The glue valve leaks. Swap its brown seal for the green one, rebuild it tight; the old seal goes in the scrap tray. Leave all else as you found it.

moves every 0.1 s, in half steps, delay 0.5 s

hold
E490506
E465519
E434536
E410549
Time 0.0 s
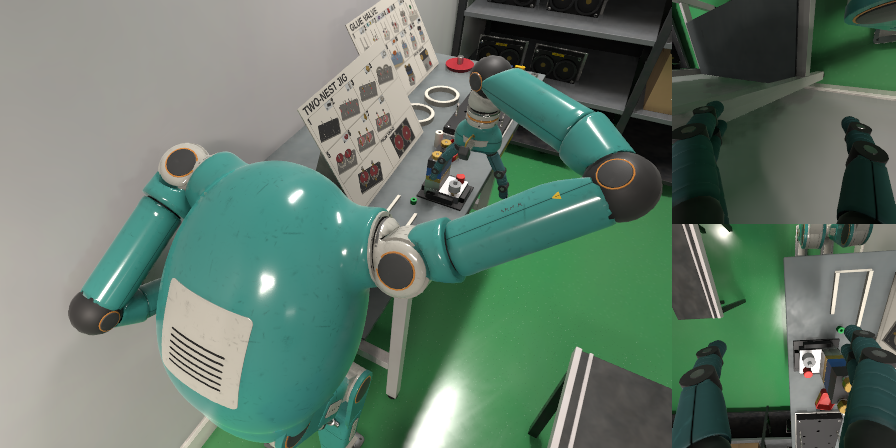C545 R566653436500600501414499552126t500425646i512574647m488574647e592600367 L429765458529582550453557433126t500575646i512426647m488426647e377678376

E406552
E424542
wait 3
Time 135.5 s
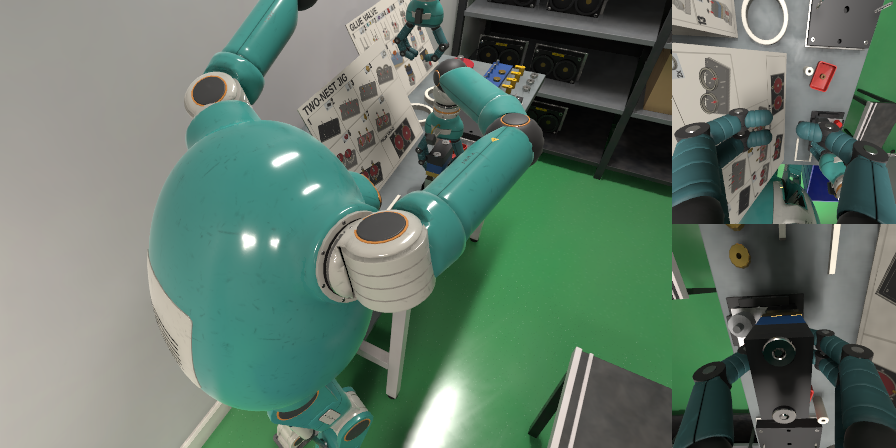C545 R557672476502600498413502550032t500475645i512523647m488523646e568606403 L548626526500600500586500449023t500521629i512481630m488481630e478573502

hold
hold
hold
R500502500t500515495i500488497m500489497
R500502500500498500500t500501500i500499500m500499500
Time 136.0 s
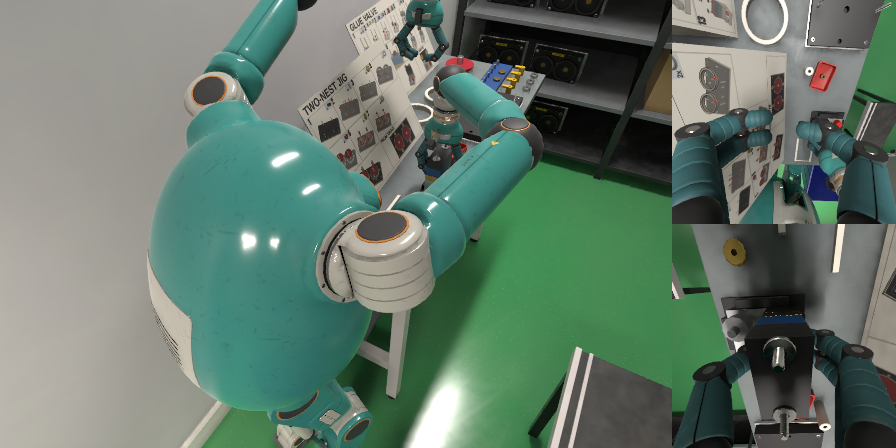C545 R557675476501600499413502550032t500475645i512523647m488523646e568608402 L548626526500600500586500449023t500521629i512481630m488481630e478574502

Rt500498500i500501500m500501500
R500502500500502500500t500498500i500503500m500503500
Rt500497500i500504500m500504500
R500498500500498500500t500493500i500509500m500508500
R500472500t500492500e501478498
R500442500502502501500t500495500e504462495
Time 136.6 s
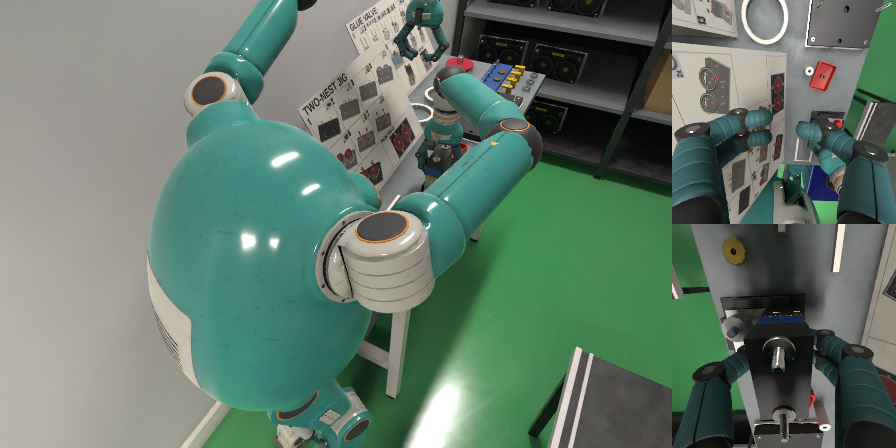C545 R557675476501600499413501549033t500474645i512524647m488524646e568608402 L548626526500600500586500449023t500521629i512481630m488481630e478574502

R500418500i500502500e503454493
R500412494e504452491
R500420470500498500500
R499440441499496502500
R501472411499496502500
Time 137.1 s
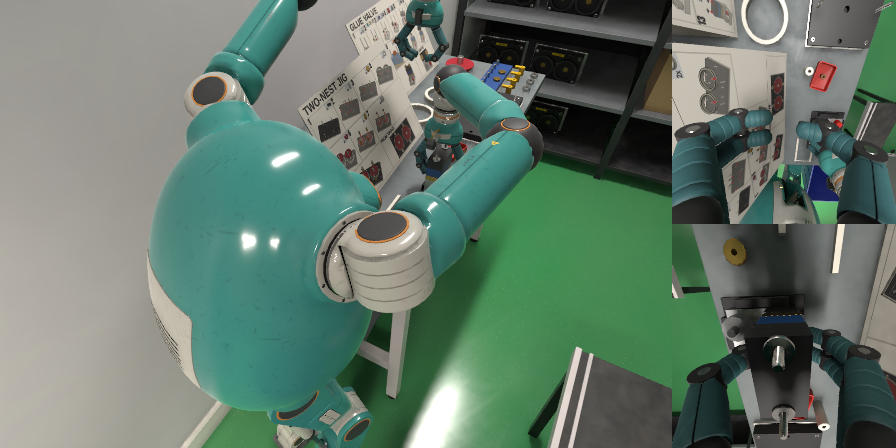C545 R556673476501600499413501549047t500467646i512532647m488531646e568607402 L548626526500600500586500449023t500521629i512481630m488481630e478574502

R500500393500496500500
R499532406500496500500e552506424
R498560434499494502500e533522449
R500594463497494501500e519546475
R501608487e506558496
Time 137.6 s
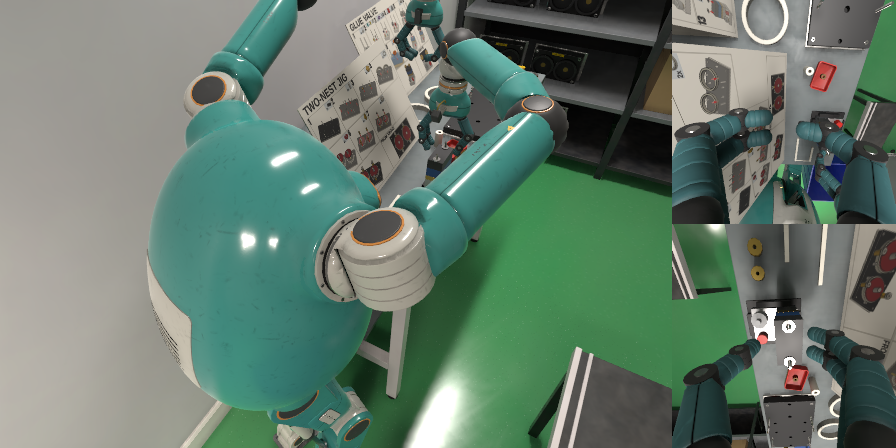C545 R556653469500600500413500549051t500465646i512534647m488533646e574595396 L548626526500600500586500449023t500521629i512481630m488481630e478574502

R499600497e500554504
R498572499500498500500
R498540499
R500512500
hold
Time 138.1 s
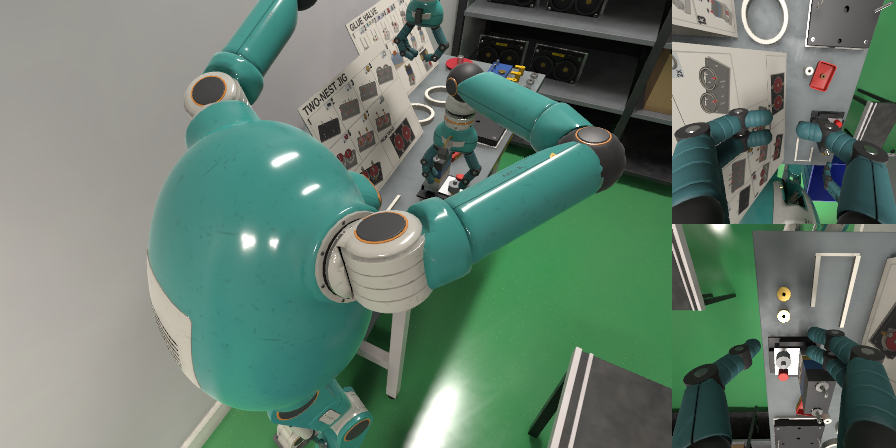C545 R557664449500600501411500545051t500465646i512534647m488533646e586599379 L548626525500600500586500449023t500521629i512481630m488481630e478573502

hold
R498514499t500504500i500495500m500496501
R498528499t500505500
R499532497t500505500i500495500m500495500
R499528497t500505500i500494500m500494500
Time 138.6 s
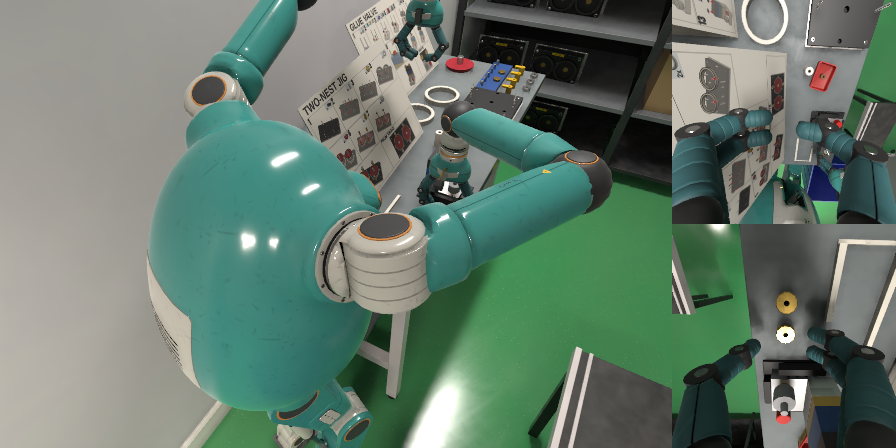C545 R556681448500600500410500544051t500465646i512534647m488533646e586608380 L548626526500600500586500449023t500521629i512481630m488481630e478573502

R500518500t500504499i500497499m500496499
Rt500513496i500489497m500490497
Rt500521493i500484495m500484495
Rm500486496
Rt500497503i500501502m500501502
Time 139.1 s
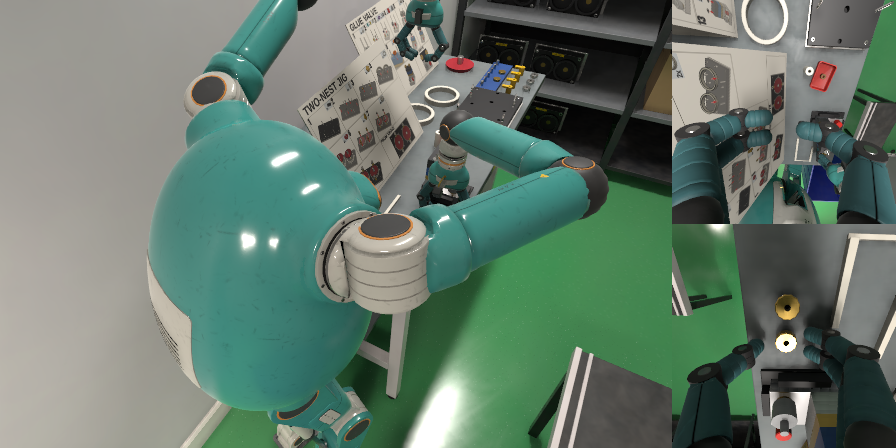C545 R556686448500600500410500543043t500469646i512529647m488529647e585611380 L548626526500600500586500449023t500521629i512481630m488481630e478573502

R500498500500498500500t500494503
Rt500499501i500500501m500500501
Rt500508498i500494499m500494499
R500502500500502500500i500493498m500493498
R500500500500500500500
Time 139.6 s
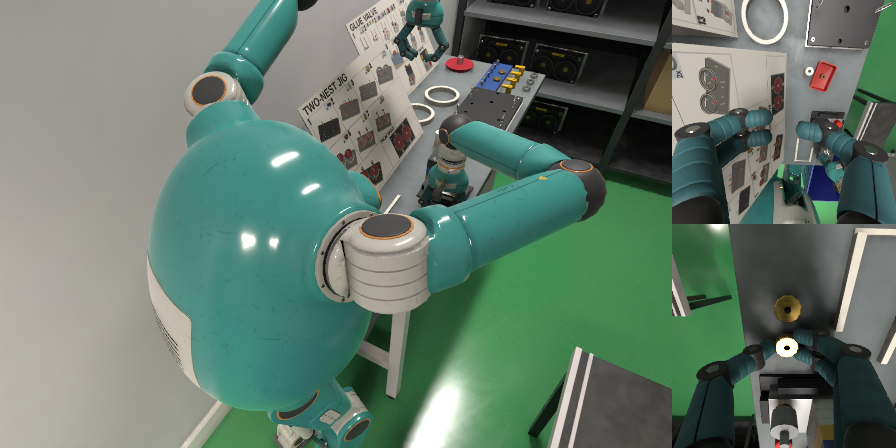C545 R556688448500600500410500543017t500483642i512518644m488518644e585613380 L548626526500600500586500449023t500521629i512481630m488481630e478574502

Rt500507498i500493498m500493498
hold
R500496500500502500500
R500476500
R500450500500496500500
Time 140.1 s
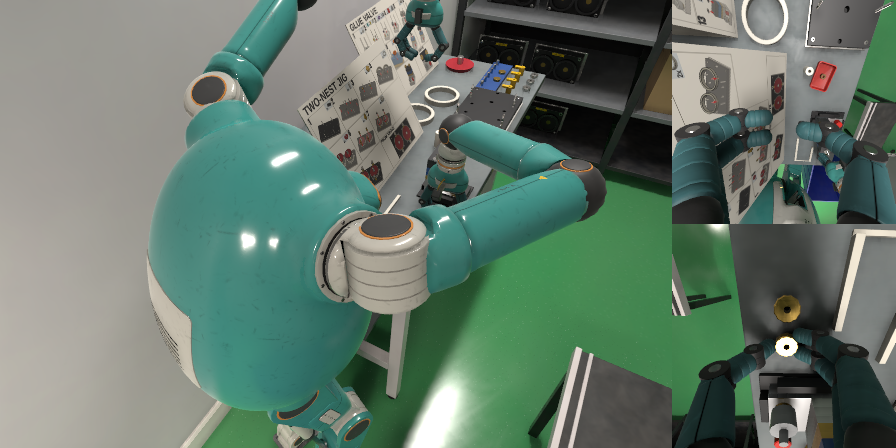C545 R556688448500600500410500543018t500483644i512518646m488518645e585613380 L548626526500600500586500449023t500521629i512481630m488481630e478573502

R502420501500478500500
R500402500500454500500
R500392504502430501500e500438496
R501394509500412500500e495440502
R504412528501404498500e486458518
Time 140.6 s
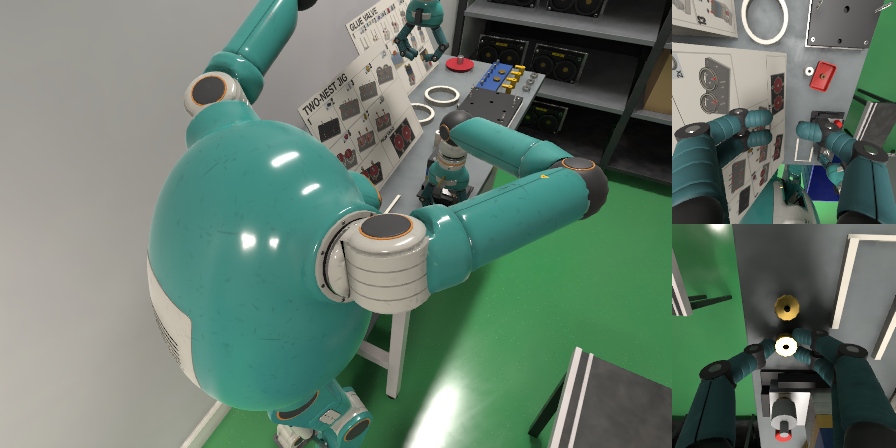C545 R556684448500600500410500543017t500483644i512517645m488517645e585612380 L548626526500600500586500449023t500521629i512481630m488481630e478573502

R508436549501402498500e475478537
R509462576500402500500e461494562
R511484596500402500500e447504580
R512498601503410499500e439508583
R513500599503416499500
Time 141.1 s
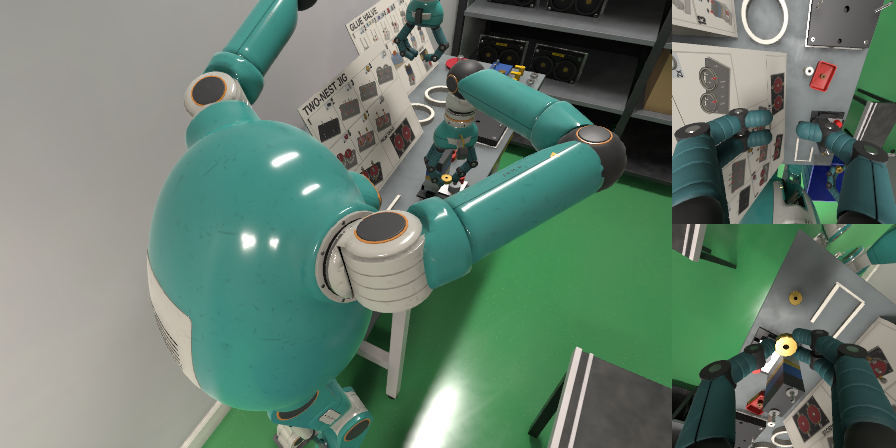C545 R557655451500600500403500476017t500483644i512517645m488517645e585595380 L548626525500600500586500449023t500521629i512481630m488481630e478573502

R512508579503426499500
R506520552503440499500
R504518528503462497500
R504510510
hold
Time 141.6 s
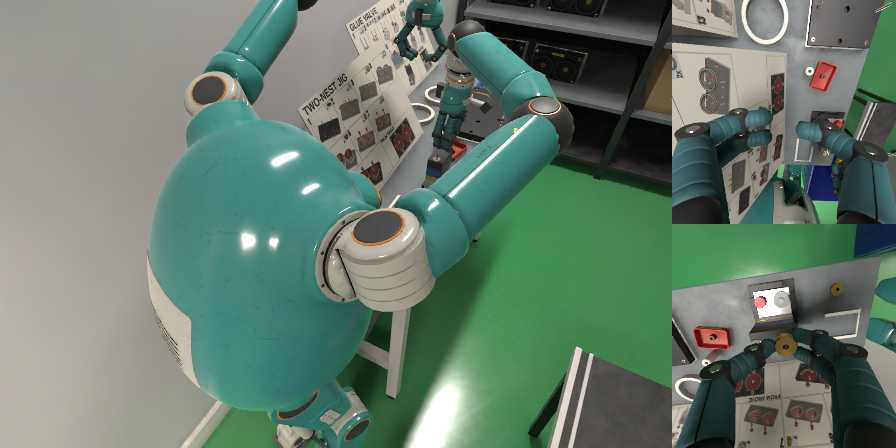C545 R559650475499600499455499410017t500483644i512517645m488517645e569596400 L548626526500600500586500449023t500521629i512481630m488481630e478573502

R500500500500500500500
R500500500
hold
hold
R502502501
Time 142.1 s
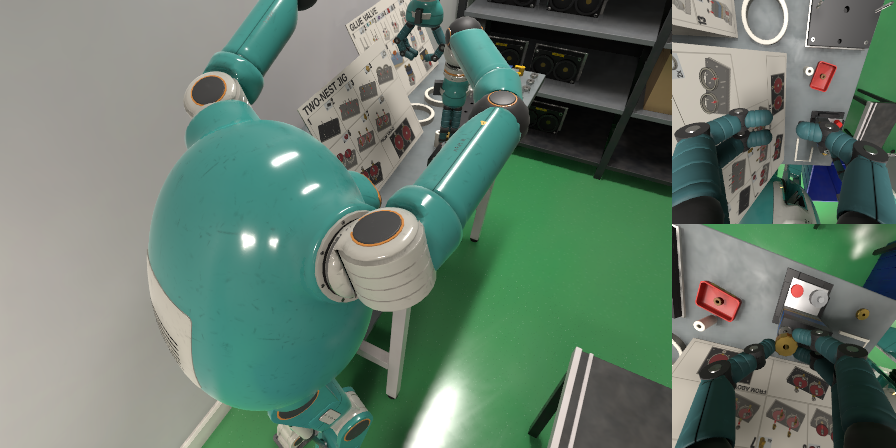C545 R560653482500600500484500401017t500483644i512517645m488517645e562599407 L548626526500600500586500449023t500521629i512481630m488481630e478573502

R502508501
R500512500
R498510499
R500504500
Rt500508497i500494499m500494499
R500500500
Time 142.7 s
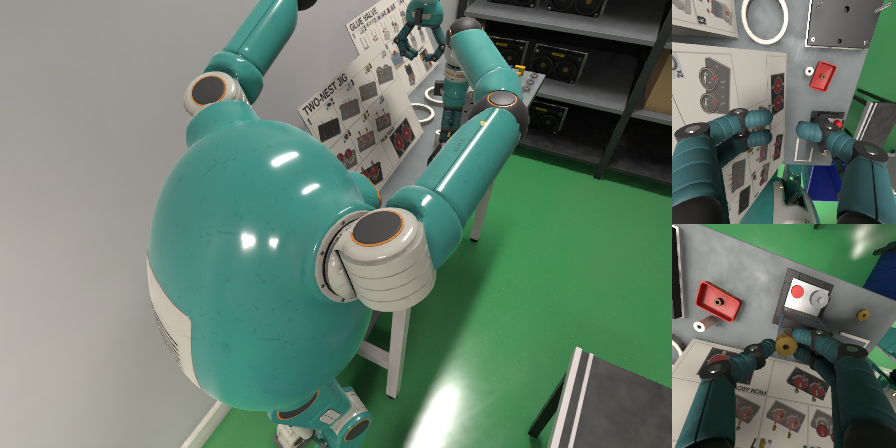C545 R561653482500600500484500401017t500483644i512517645m488517645e562599407 L548626526500600500586500449023t500521629i512481630m488481630e478573502

hold
R500504500
R500508500
R500508500
R500506500
